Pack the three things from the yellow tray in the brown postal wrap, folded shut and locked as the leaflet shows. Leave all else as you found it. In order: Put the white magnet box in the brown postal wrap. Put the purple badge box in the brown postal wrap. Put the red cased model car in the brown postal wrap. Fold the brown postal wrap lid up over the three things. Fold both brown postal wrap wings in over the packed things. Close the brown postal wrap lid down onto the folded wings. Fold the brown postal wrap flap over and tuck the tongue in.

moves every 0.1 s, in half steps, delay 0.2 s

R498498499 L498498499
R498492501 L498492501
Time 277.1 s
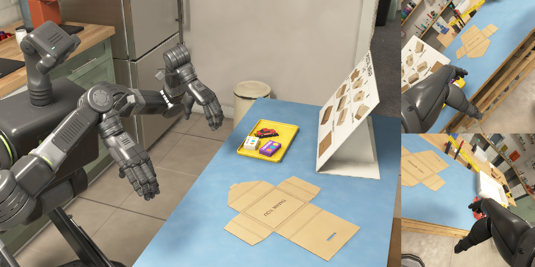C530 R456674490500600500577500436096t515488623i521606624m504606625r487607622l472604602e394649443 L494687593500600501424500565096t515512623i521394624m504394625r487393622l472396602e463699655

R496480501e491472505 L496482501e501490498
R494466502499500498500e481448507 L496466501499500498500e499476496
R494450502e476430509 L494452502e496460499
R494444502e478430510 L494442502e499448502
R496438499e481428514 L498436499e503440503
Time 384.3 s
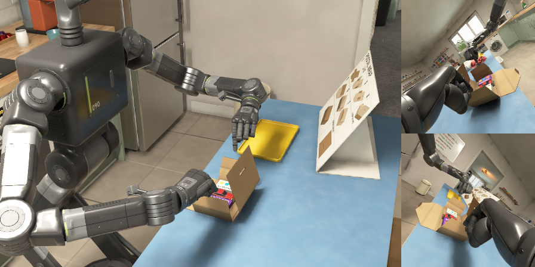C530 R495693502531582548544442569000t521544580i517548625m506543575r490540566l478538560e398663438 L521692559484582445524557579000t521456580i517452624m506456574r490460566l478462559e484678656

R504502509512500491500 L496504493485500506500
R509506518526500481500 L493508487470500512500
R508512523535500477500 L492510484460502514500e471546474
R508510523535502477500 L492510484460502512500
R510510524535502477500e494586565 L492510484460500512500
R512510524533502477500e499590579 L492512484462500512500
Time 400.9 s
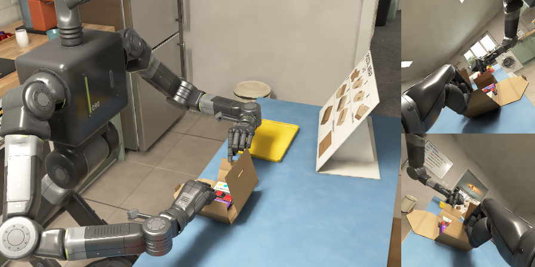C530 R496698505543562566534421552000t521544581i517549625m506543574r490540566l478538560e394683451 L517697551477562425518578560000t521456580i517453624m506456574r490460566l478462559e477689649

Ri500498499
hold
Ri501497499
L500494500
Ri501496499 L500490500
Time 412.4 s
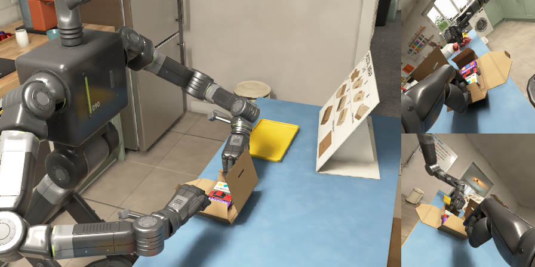C530 R492697496539571559539429559000t521544581i517547624m506544575r490540566l478538560e390674444 L515712545492596475529527592000t521455580i517452624m506456574r490460566l478462559e491678646

Lt501500500i500502500
L500492498494500501500
L499480494486500503500t500501500i500502499
L498468492479500507500
L496458493477500508500
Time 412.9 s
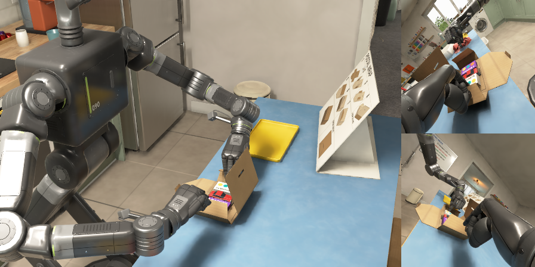C530 R492697496539571559539429559000t521544581i517547624m506544575r490540566l478538560e390674444 L515711545492596473528529592000t522456581i517453624m506456574r490460566l478462559e491678646

L499452494475500508500
L498450499475500508500
L502454508475500508500
L508456523475500508500e485500522
L516468539477500508500
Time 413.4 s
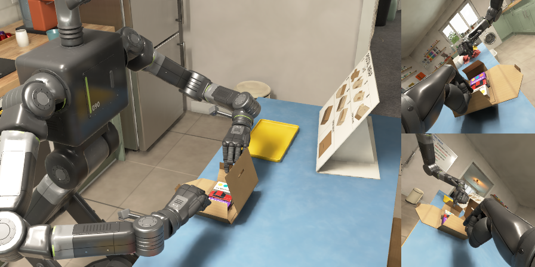C530 R492697496539571559539429559000t521544581i517547624m506544575r490540566l478538560e390674444 L514700543486588454526548584000t521456580i518455624m506456574r490460566l478462559e489680648

L523482550479500507500
R500500502 L526500555481500507500
R500504500 L529514559481500507500
R500516500 L523532550484500504500
R500538500502500500500e505516511 L514548532488500503500
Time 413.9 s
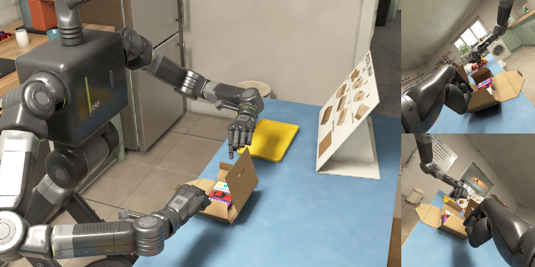C530 R492697496539571559539429559000t521544581i517547624m506544575r490540566l478538560e390674444 L519695553482577439523564574000t521457580i518455623m506456574r490460566l478462559e484680653

R502554501e508524516 L507558513492500502500
R504562501501500498500e510528522 L503562503493500504500
R506552509501500498500e512528522 L499552496495500503500
R509532520503500497500 L492532484496500501500
R513514528 L485514473
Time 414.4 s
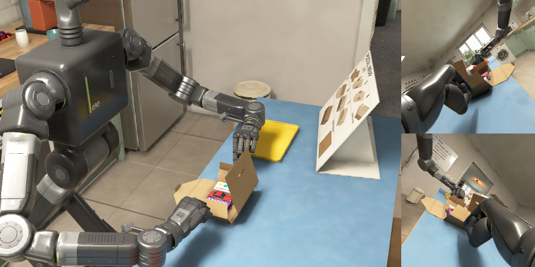C530 R492708496540570560538428558000t521544581i517547624m506544575r490540566l478538560e392678447 L521707558479570432520571567000t521457580i518455623m506456574r490460566l478462559e479686652

R516504531 L484504469498500500500
R514500532500500500500 L484498469
R514496532 L484494471
R514492530 L484492471i500498501
R514492530 L484492471
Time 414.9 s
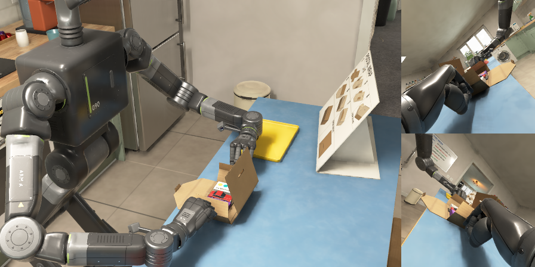C530 R496711503540568561537427557000t521544581i517547624m506544575r490540566l478538560e395683451 L518711551479569431520573566000t521457581i518455623m506456574r490460566l478462559e477689648

R512494530 L485496473e504502491
R511498528i500502501 L487498474i499497501
R511500526i500503501 L488500476i499496501
R512502524t500500499e516504506 L487502474i499496501
R504500509i499503501e508498498 L493500489i499496501
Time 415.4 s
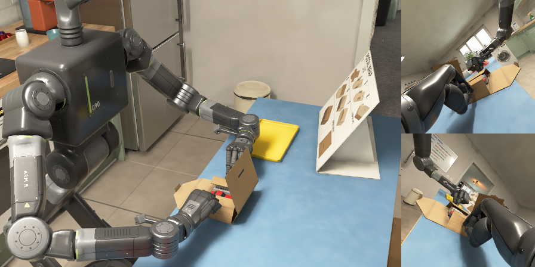C530 R499710510540568561537427557000t521544581i518547624m506544575r490540566l478538560e398684453 L515710545479569431520573566000t521456581i518454624m506456574r490460566l478462559e478690645

R493496487498500500500i499503501 L505496513502500500500i499496501
R482490469497500503500 L514492532504500499500i498492503
R479484458497500503500i499503501 L521484542504500499500i499495502
R477478458495500503500 L519476543506500499500i499494502
R480468462491500506500i500501500 L516466539509500496500i499498501
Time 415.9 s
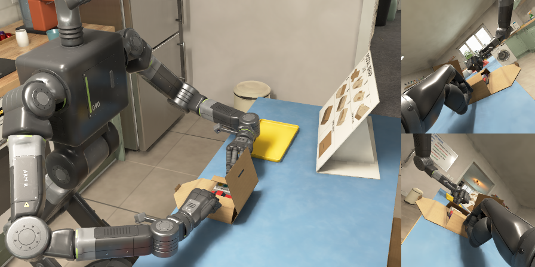C530 R498709508539570560538428558000t521544580i517549625m506544575r490540566l478538560e398683452 L516709547480570432520571567000t521456581i517453624m506456574r490460566l478462559e478690646

R484456467487500507500i500498499 L515456533513500495500i500502500
R487448474488500509500 L513450528516500496500
R492444484486500510500i500498500e499444463 L509444518517500496500i500503499e528454528
R497438495484500510500e508440465 L501440506519500493500i500501500e532452523
R500450502487500507500e510454475 L498450499515500494500
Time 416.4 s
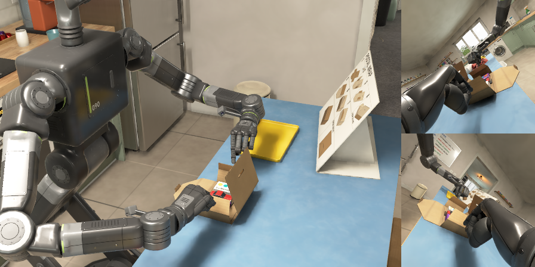C530 R494700499535577554542436564000t521544580i517548624m506544575r490540566l478538560e394674445 L520700555482577439522564574000t521456581i517452625m506456574r490460566l478462559e481683653

R500472502 L497472497
R498492500499500502500
R498498500i500501500
hold
L498498499498500500500
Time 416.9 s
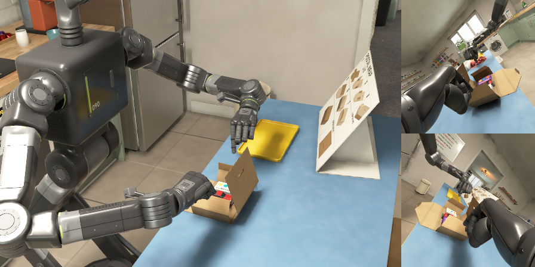C530 R494693499532582548545443568000t521544580i517547624m506544575r490540566l478538560e396665439 L520692556484582446524557579000t521456581i517452624m506456574r490460566l478462559e486676656

Ri500498500 L491502488488500503500
L484508475479500507500
L480512468473500509500
Ri500501500 L482512469475500508500
L486512477484500504500
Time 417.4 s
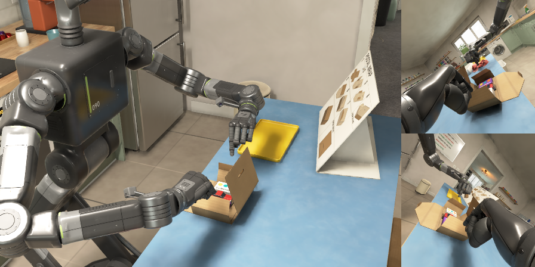C530 R494693499532582548545443568000t521544580i517546624m506544575r490540566l478538560e396665439 L518693552482577438522564573000t521456581i517452624m506456574r490460566l478462559e484679655

L490514486
Ri500499500 L496512493
L498508499
Ri500499500 L500502500
Ri500501500
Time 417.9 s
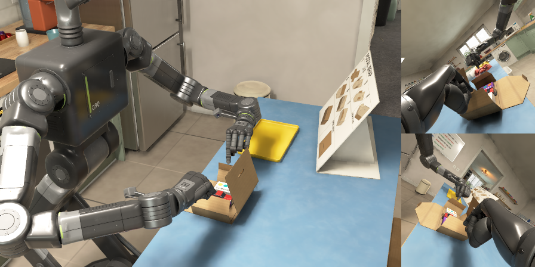C530 R494693499532582548545443568000t521544580i517547624m506544575r490540566l478538560e396665439 L516696547480570432521571567000t521456581i517452624m506456574r490460566l478462559e480685650

hold
hold
L499500502
Ri500502501 L500502502
L500504502
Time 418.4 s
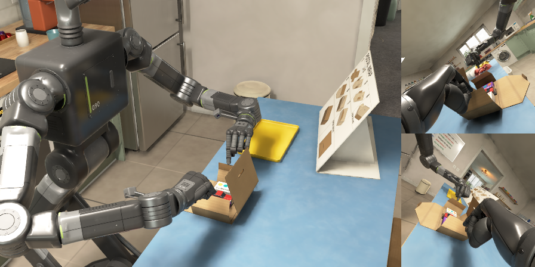C530 R494693499532582548545443568000t521544580i518546624m506544575r490540566l478538560e396665439 L516696547480570432521571567000t521456581i517452624m506456574r490460566l478462559e480686650

L500506498
R500498500 L498506499
L498506499
hold
hold
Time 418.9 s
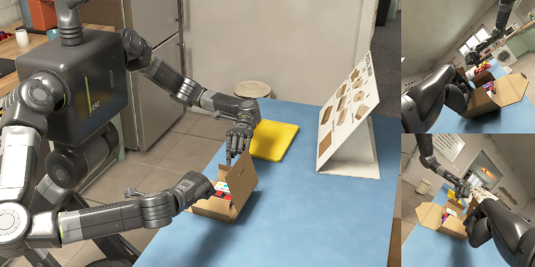C530 R494693499532582548545443568000t521544580i518547624m506544575r490540566l478538560e396665439 L516698547480570432521571567000t521456581i517452625m506456574r490460566l478462559e480686650

Li500501500
hold
hold
L497500495506500499500
L493500489514500497500
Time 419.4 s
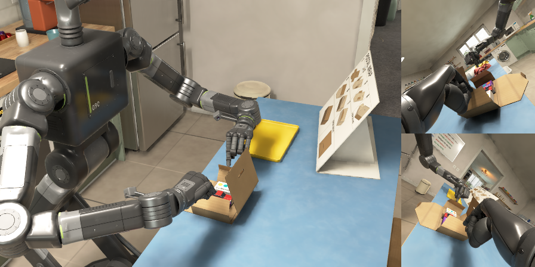C530 R494693499532582548545443568000t521544580i518547624m506544575r490540566l478538560e396665439 L516698547480570432521571567000t521456581i517453624m506456574r490460566l478462559e480686649

L492500485519500493500i500499500
L491500488519500493500
L493502487519500493500
L493504489517500494500
L493506489517500496500
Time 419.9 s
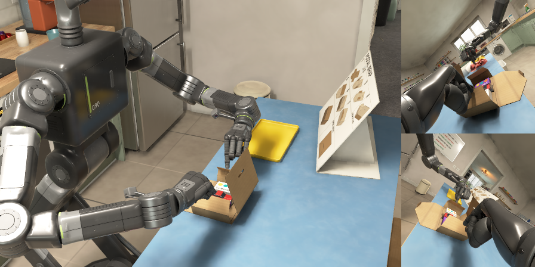C530 R494693499532582548545443568000t521544580i518547624m506544575r490540566l478538560e396665439 L515699545483579441523562575000t521456581i518455624m506456574r490460566l478462559e483684650

L493506489516500496500e522482497
L493508487515500494500
L495510489515500494500i499497501
L496510491517500494500
L496510493515500494500i499497501
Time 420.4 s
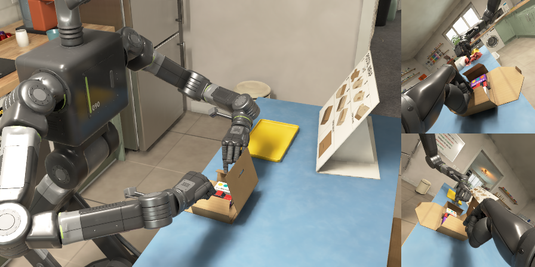C530 R494693499532582548545443568000t521544580i518547624m506544575r490540566l478538560e396665439 L513702542486587453525549583000t521456581i518455624m506456574r490460566l478462559e488680649

L495510495513500495500i499497501
L497512497512500497500i499497501
L498510499510500498500
L500510500508500498500
L500510502506500499500i500501500
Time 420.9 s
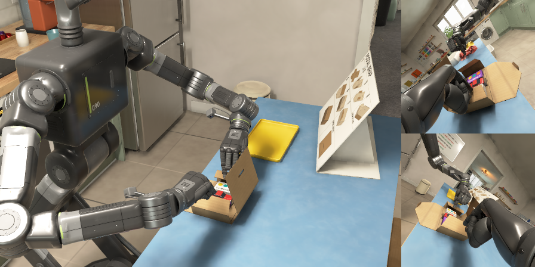C530 R494693499532582548545443568000t521544580i518547624m506544575r490540566l478538560e396665439 L513705541489592463527538588000t521456581i517450625m506456574r490460566l478462559e491678647

L500510502506500499500
Li500502499
L500502500
hold
Li500503499
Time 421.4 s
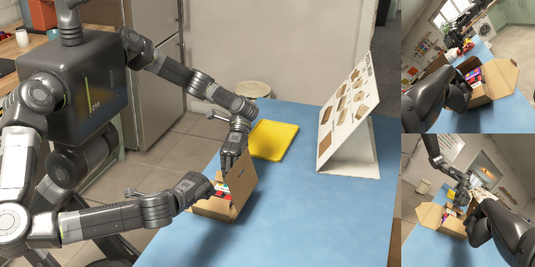C530 R494693499532582548545443568000t521544580i518547624m506544575r490540566l478538560e396665439 L513707541490594468528534590000t521456581i517450625m506456574r490460566l478462559e492677646

hold
hold
hold
L499498502
hold
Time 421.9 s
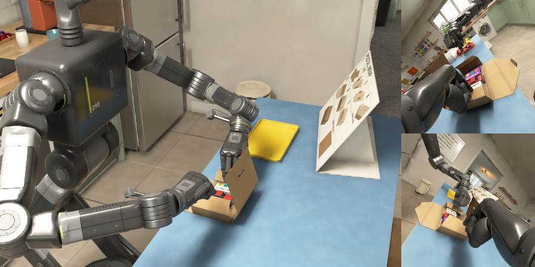C530 R494693499532582548545443568000t521544580i518547624m506544575r490540566l478538560e396665439 L513707541490594468527534590000t521456581i517452624m506456574r490460566l478462559e492677645

hold
L502486508494500501500
L503474514490500502500
L507464519488500503500
L507460519488500503500i500502500
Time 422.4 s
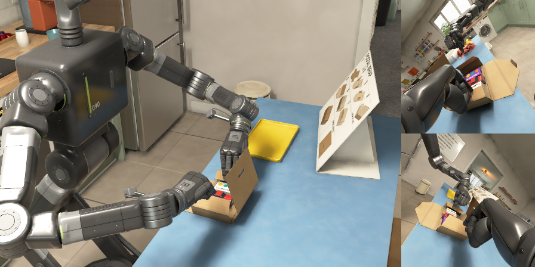C530 R494693499532582548545442568000t521544580i518547624m506544575r490540566l478538560e396665439 L513706542490593466527536589000t521456581i517452624m506456574r490460566l478462559e492677646

L507458521486500503500
R500496500498502500500 L505458521488498503500i500499500
R499486496493510506500 L494468524492490502500
R500476490486518512500 L482478525496482501500i500498501
R499466488484524516500 L468488529499476502500
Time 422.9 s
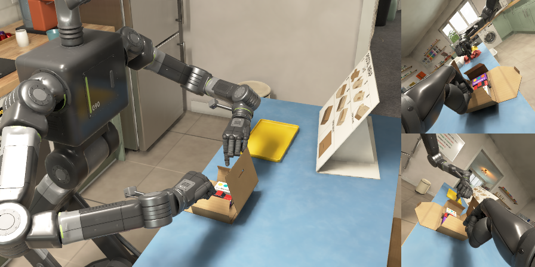C530 R494692499532582547546443568000t521544580i518547624m506544575r490540566l478538560e396665439 L515696546488589457525545586000t521456581i518455624m506456574r490460566l478462559e490676651

R499464486482526519500 L464490528498472500500
R499462486482528519500 L462492528500472500500
R498462484482530517500 L461492526500472500500
R498462484482530517500 L463492526500472500500
R500466485482528519500 L465492523498472500500
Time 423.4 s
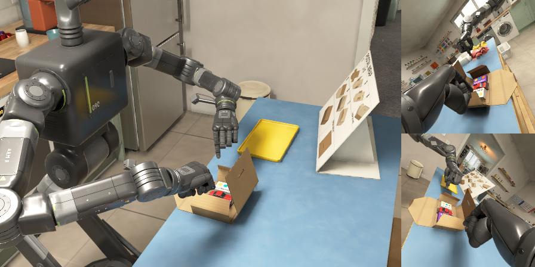C530 R494685495527592528567461564000t521544580i518548624m506544575r490540566l478538560e395653434 L507693553497589454506546589000t521456581i518453624m506456574r490460566l478462559e483671665

R501478489489518513500 L475492516498482500500e483470533
R501490496495508505500
hold
hold
hold
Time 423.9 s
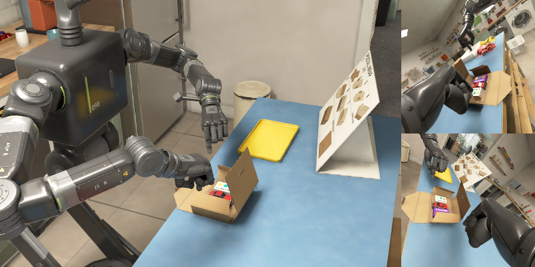C530 R493680492521597515579474555000t521544580i518548624m506544575r490540566l478538560e397646432 L502692557504588454492547588000t521456581i518453624m506456574r490460566l478462559e477664674

R500498500
Ri499501500
Rt500500507i498509502
Rt499493528i498522504
Rt495469543i496543503
Rt495447533i499550498l501501500
Rt496453515
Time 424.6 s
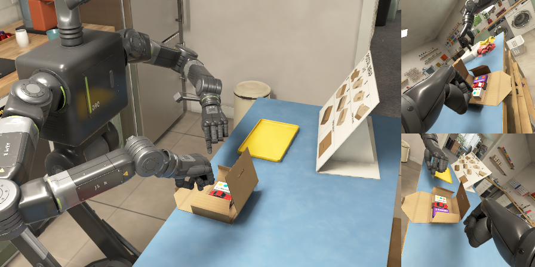C530 R494680492521597515579474555000t520544590i516554626m506544575r490540566l478538560e397646432 L502692556504588454493547588000t521456581i518453624m506456574r490460566l478462559e477664674

Rt499475501
Rt500491499i500510497
Rt500496499
hold
R511498503499504504500 L494504493502496500500
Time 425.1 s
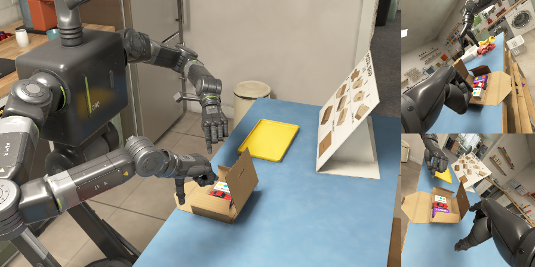C530 R494680492521597515579474555066t515491624i515600625m506544575r490540566l479539560e398646432 L502692556504588454493547588000t521456581i518453624m506456574r490460566l478462559e477664674

R540496511495514514500 L484514477502490500500
R568492516491524521500 L473522459502482501500
R583490520490528525500e620492526 L471526451502478501500
R585488520490530525500 L471524451504476501500
R581490521490530525500 L472524453504476499500
